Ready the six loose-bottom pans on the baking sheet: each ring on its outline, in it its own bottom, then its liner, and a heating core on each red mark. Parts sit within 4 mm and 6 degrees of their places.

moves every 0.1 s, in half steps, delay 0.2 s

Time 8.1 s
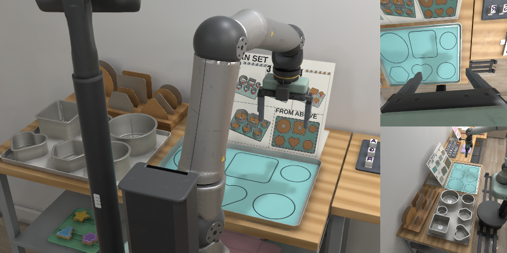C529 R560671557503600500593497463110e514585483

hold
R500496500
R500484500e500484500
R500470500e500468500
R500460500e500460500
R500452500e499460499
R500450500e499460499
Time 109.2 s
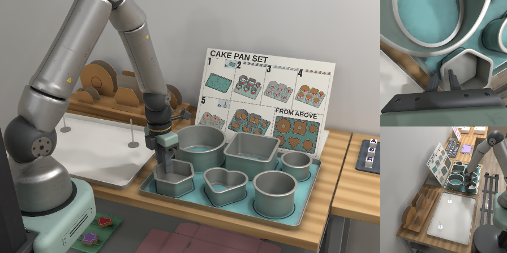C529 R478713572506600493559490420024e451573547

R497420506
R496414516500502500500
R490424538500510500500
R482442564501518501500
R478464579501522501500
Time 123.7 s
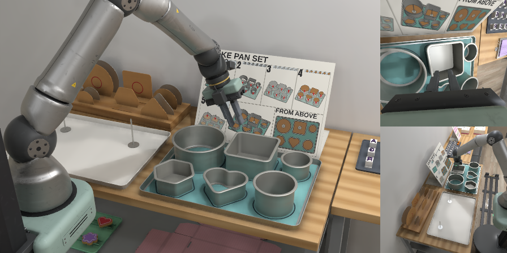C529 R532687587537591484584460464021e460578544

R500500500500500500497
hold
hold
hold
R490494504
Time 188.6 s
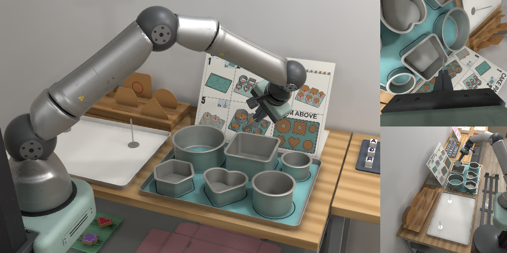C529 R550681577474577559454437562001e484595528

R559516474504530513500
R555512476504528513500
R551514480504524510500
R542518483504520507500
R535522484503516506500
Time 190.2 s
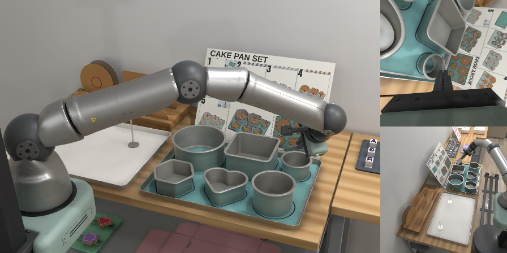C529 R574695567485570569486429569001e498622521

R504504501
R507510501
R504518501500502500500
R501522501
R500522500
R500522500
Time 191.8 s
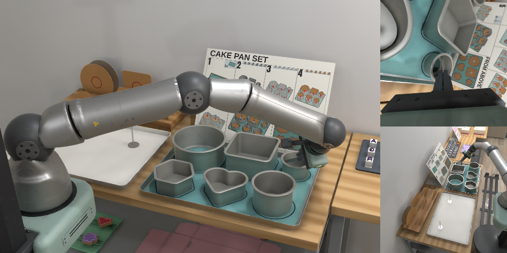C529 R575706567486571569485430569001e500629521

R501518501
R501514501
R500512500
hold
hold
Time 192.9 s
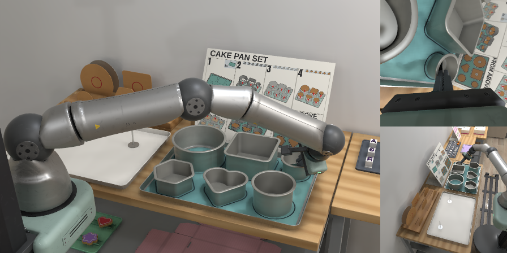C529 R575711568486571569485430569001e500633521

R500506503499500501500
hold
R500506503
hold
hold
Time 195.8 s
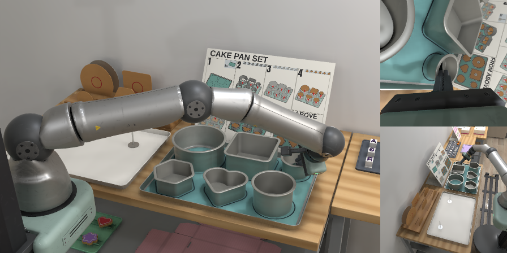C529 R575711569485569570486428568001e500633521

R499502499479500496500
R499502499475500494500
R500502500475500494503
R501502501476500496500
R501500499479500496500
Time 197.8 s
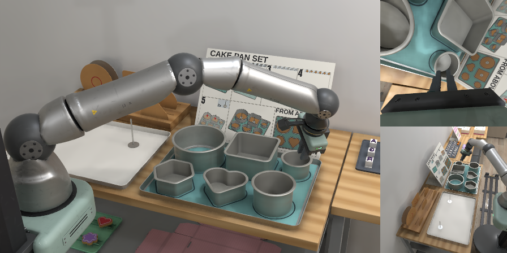C529 R575700566491590543482456588012e495621532

R476438507500492497500
R455446520500482492500
R437464533500472489500
R431476536501468487500
R434480533501468487500
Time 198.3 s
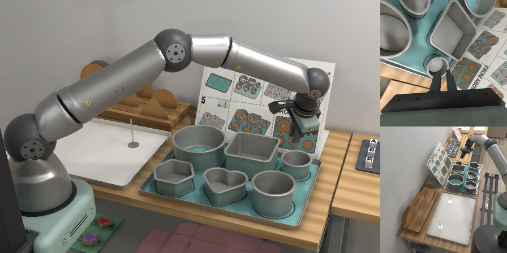C529 R566688570490590542468457584012e487603535

R435482531501466487500
R437484530500466486500
R437482530500468486500
R434480533501468487500e459454499
R434478536501466487500
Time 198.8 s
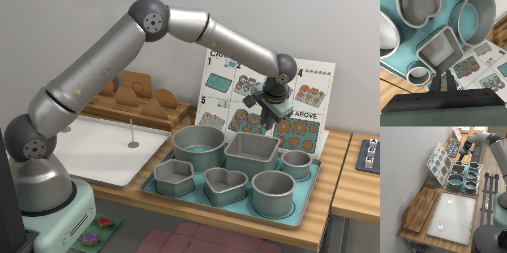C529 R546682579490591540435464567012e474587538

R434476536501466487500
R432478537501468487500
R434482536501468487500
R432482540503466489500
R427480548506466489500
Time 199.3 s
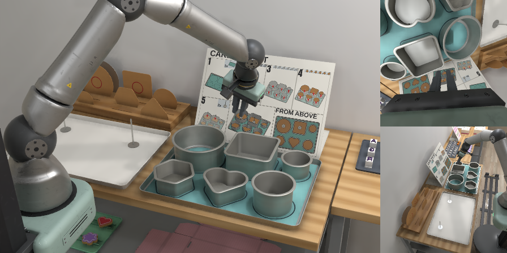C529 R529677588489592538415472544012e462576538

R422484553507468490500
R421488557508468491500
R424490560510468493500
R425490561511468494500e483488497
R425492564511470494500
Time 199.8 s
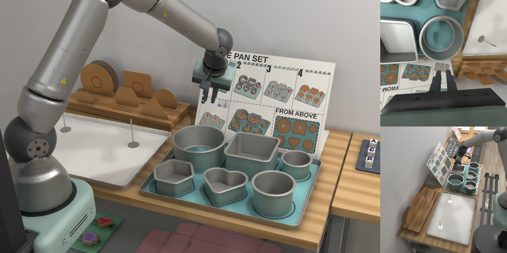C529 R508673603486590541403479513012e452570538

R425494567511470494500
R421492571511470494500
R418492568511470494500
R421490565511470494500
R430490560511472494500
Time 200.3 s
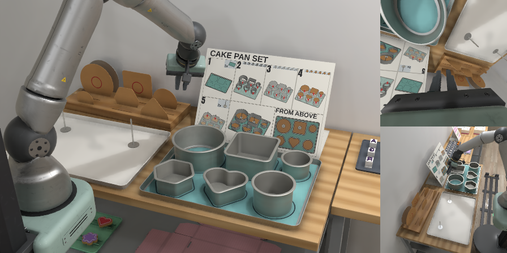C529 R486671622478587545403485482012e448568540

R458494537508482497500
R487496513503494500500
hold
hold
R466496531506488497500
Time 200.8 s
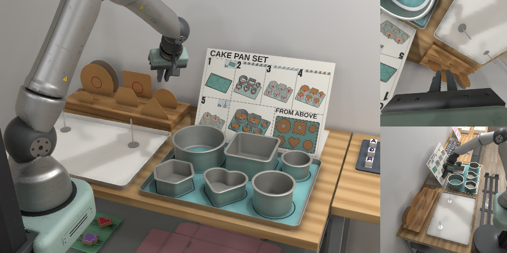C529 R476670630474585546406489468012e446568542

R432490563510474496500
R421490574510470496500
R427494571510472496500e504516530
R432496574511472497500
R440500578513472499505
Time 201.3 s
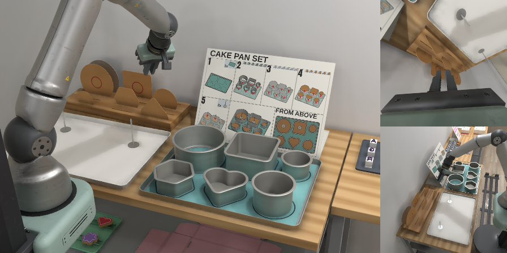C529 R461668645467582546414495448012e446571548

R444504585511474500500
R447506588510476501500
R450512591510478501500
R452514591510478501500
R455516591511478503500
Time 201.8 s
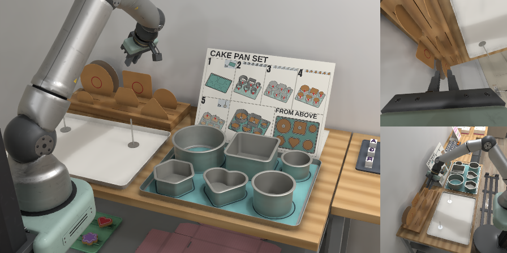C529 R444670672455577544432502427017e448583564

R458516588510478504500
R459516586508478503500
R459520584510480501500
R462532572507486501500
R468542561504492501500
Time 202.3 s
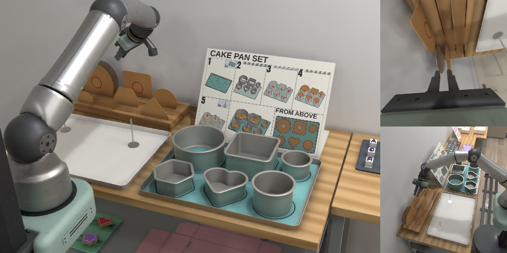C529 R433674694445573540447506415017e446605584

R473546547
R482544533
R486534520
R489528514
R489524511
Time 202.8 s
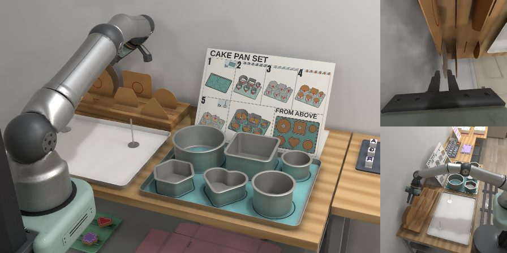C529 R426685705443572539450507414017e441625594

R489524509
R492520506
R494516503
hold
R499502501
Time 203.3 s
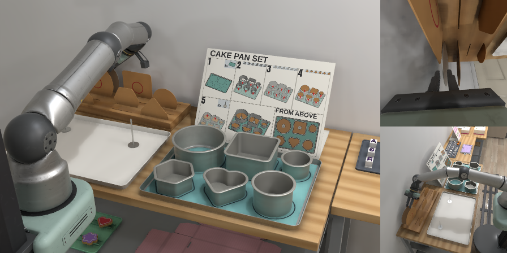C529 R424691707443572539450508414017e439630596

hold
hold
hold
R499500499500500500495
R499500499500500500483
hold
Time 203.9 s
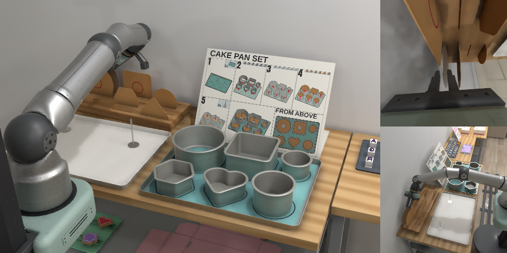C529 R423692708443572540450508414015e439630596

R501498501
hold
hold
R503498503503502500500
hold
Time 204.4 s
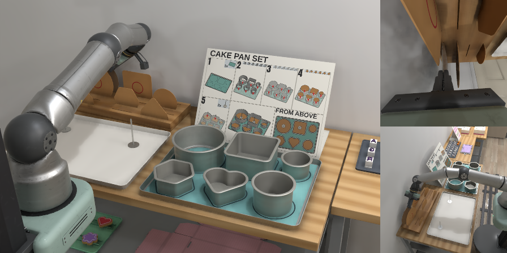C529 R423692707443572538451507413002e439630596

hold
hold
R503490503
R503482503
R506480503
R506482503
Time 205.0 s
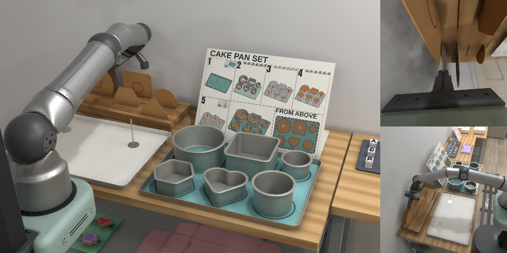C529 R423690707442572538451507413002e439629596

R506482503
R504480501
R504482501
R504484501
R501492499
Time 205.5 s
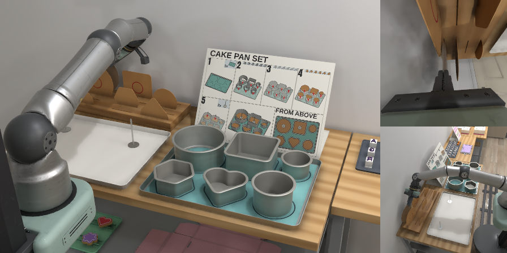C529 R424685707442572539450507413002e439626595

hold
hold
R500486497503500503500
R501470496506502506500
R506450491507504507500
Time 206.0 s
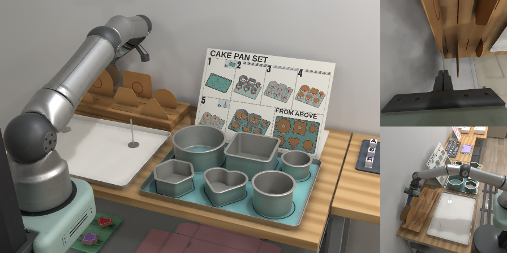C529 R424684707443572540450508414001e440624594

R507440487510506510500
R520438480511506511500
R534442474511506511500
R547450470511506511500
R554456466511506511500
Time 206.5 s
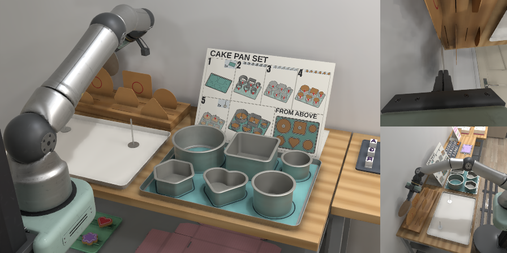C529 R429668702439562550444512418001e448609585

R558462462509504511500e551476452
R556466457507500507500
R559474452
R561480445501494499500
R565488437501490496500
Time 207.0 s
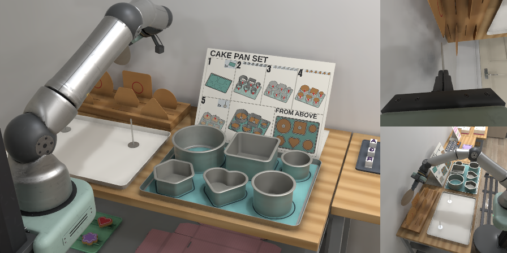C529 R443658692436553556441514420001e460601572

R568492432499488493500
R558496430494482489500
R545502432491478483500
R529508439487476482500
R518510445486474480500
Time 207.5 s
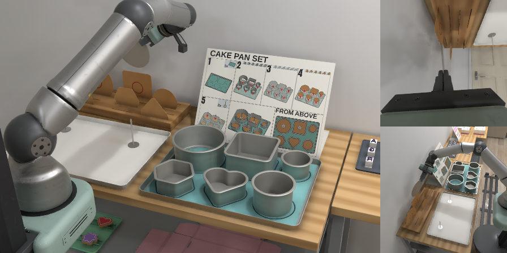C529 R460656674434559547453516413001e465597564

R510510453484474479500
R507510459484474479500
R505510460486474480500
R507512459486474480500
R505510460484476479500
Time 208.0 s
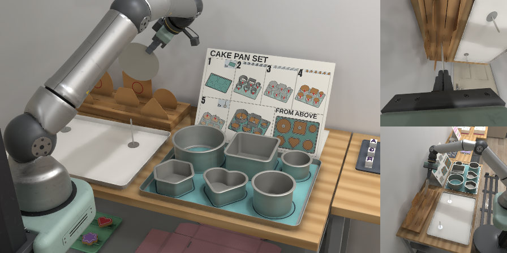C529 R465658660439576522478511403001e462595565

R504510462484476479500
R504508462486474480500
R508506460484476482500
R508508460486476480500
R508508463487476482500
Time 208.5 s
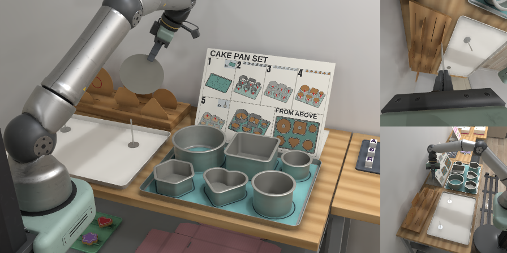C529 R466661649453588498502499400001e457593568

R506502477491486489500
hold
hold
hold
hold
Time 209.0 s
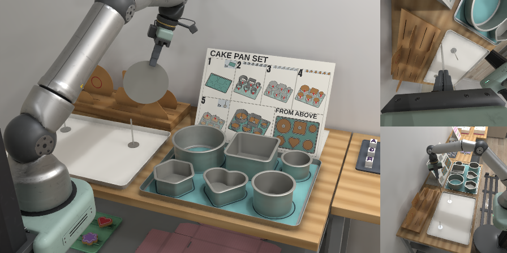C529 R468662643464592485515490402001e454591568

R499500499
R501502490496494496500
R507504476490484487500
R510506465487476482500e486490500
R511506460486474480500
R514506463484476479500
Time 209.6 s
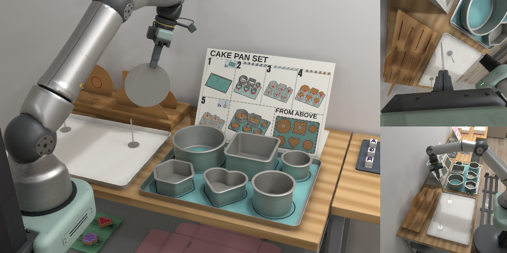C529 R469663638474594476524482405001e452589568

R513506467484476479500
R514508466486474480500
R515508465486476480500
R517510466486476480500
R517508469486476480500
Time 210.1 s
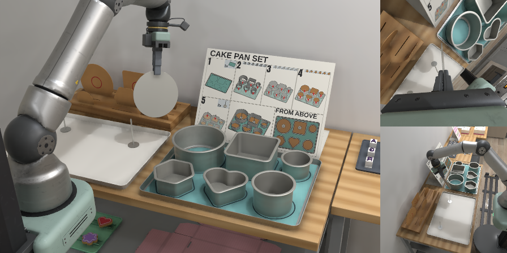C529 R474666627503591459542461418001e446585568

R518508467486476480500
R521512467483476480500
R521512470484474479500
R521510473486474480500
R520508472486476480500
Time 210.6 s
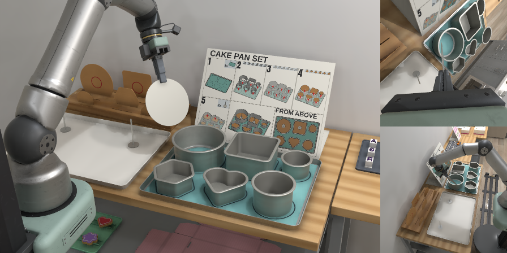C529 R479669619531581450550442436001e440582568

R521510473486476480500
R520510474486476480500
R521510473486476480500
R521510473486476480500
R520510474487478482500e492496500
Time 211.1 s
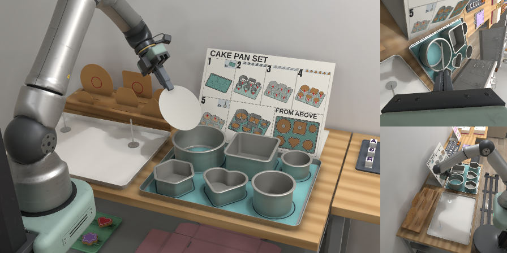C529 R485672611557566451550425457001e435579568

R517512477489480483500
R517516477489484486500
R518522479493488490500
R521530482496494496500
R518528484497498497500
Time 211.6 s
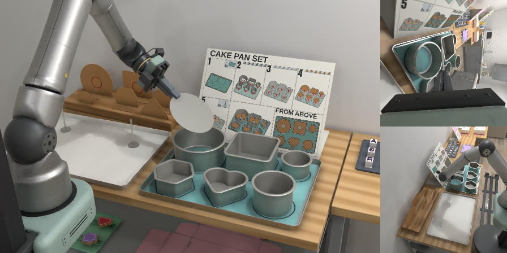C529 R490677605572553456545415472001e433579568

R514522491
R506514494
R503506497
hold
hold
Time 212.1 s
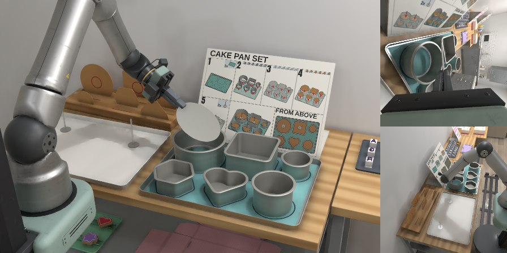C529 R493681603573552456545415473001e434581570

hold
R501504499
R504512496
R503518497
R500522500
R499526499
R500528497
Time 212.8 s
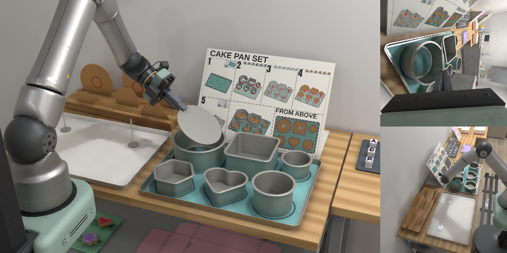C529 R494685603573552456545415473001e435583572

R500530497
R500530500
R499524501
R499516501
R500508500
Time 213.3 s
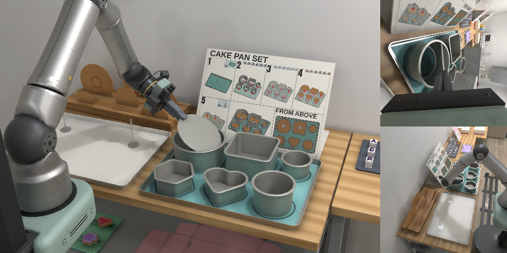C529 R493693602573552456545415473001e436588576

hold
hold
R501506501
R503512503500500497500
R501518504e509516511
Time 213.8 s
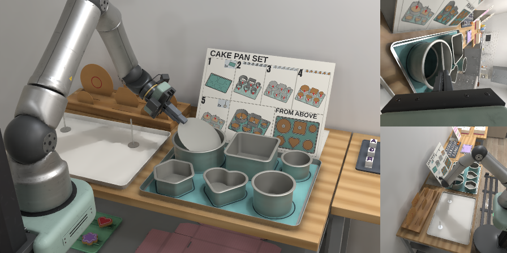C529 R494695602573552456544415473001e437589577

R500522503
R500522500
R500522500
R500518500
R500514500
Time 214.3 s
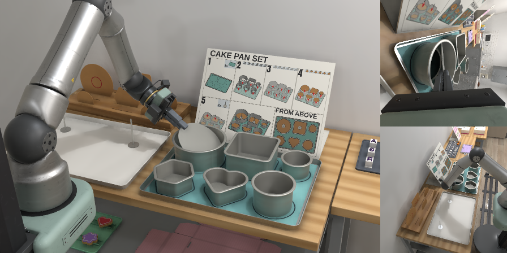C529 R494700603573551456544414473001e438593580

R500508500
hold
R500500500
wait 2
R501500499
R503500497499500499500
R503502497
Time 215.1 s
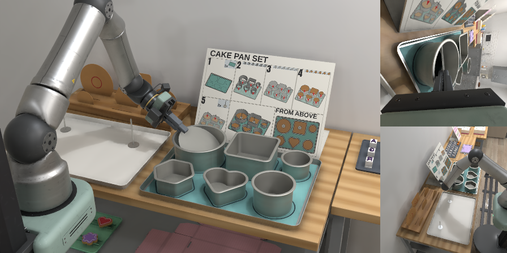C529 R494702603573552456544414473001e438595580

R501504499
R501504499
hold
R500502500
hold
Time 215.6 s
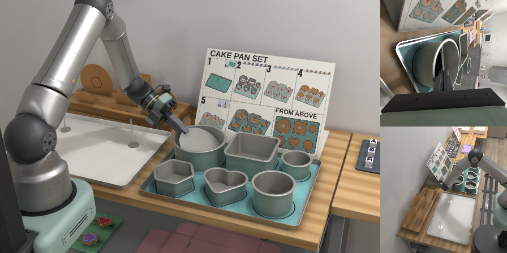C529 R494703602574551455543414473001e439595581

hold
hold
R501500499
R501502499
hold
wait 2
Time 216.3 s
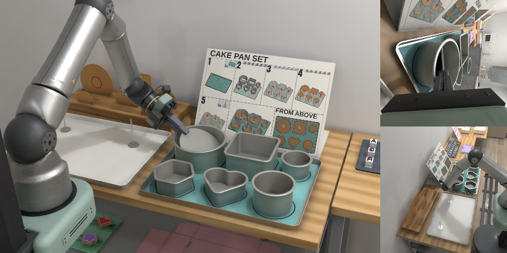C529 R495703602574551455543414473001e439596581

R501502499
hold
hold
hold
R500502500
R500504500
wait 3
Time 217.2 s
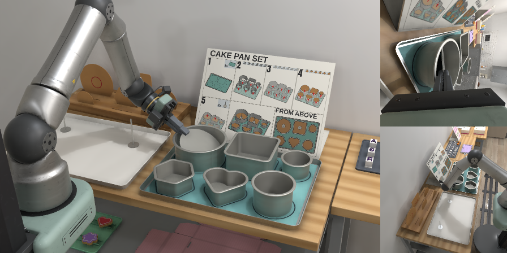C529 R495704602574551455543414473001e439596581

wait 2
R503502500500500500514
R503500500501500501506
R503500500503500506500
R503504500504500510504
R500502500509500514500
R500502500513500518500
R499502501516500524500
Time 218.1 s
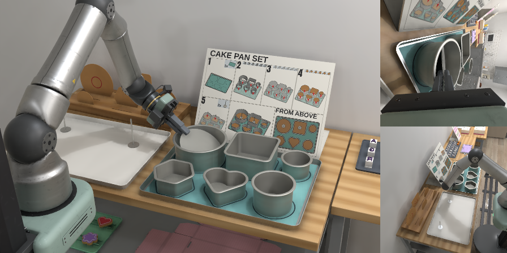C529 R495704602571556457548417471006e441593578

R499500501517500525500
R499500501514500523500
R500502503511500520500
R497498503509500514500
R494494503506500508500
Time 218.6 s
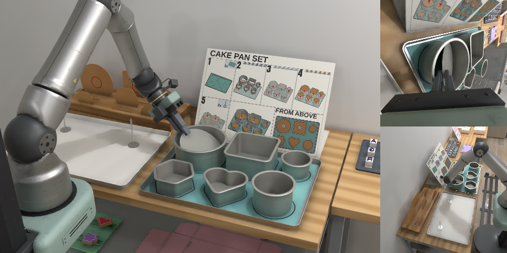C529 R494704602557575466564434461006e446586569

R490486504
R489480506501500504503
R487478507503500506500
R492476506506500508504
R492470506509500514500
